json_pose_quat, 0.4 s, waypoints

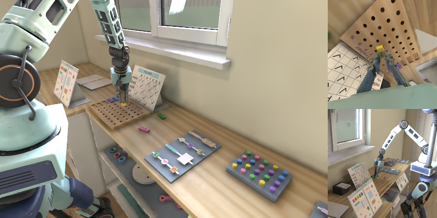R 342 452 853, 0 30 -95, -100 5 2, 19. Base. Camera 204 -481 1281, 33 82 -48, 92 -38 -2
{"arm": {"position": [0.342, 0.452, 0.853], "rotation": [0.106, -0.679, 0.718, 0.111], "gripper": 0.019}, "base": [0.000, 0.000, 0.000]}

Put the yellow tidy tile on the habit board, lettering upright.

{"arm": {"position": [0.241, 0.562, 0.852], "rotation": [0.109, -0.770, 0.612, 0.144], "gripper": 0.010}}
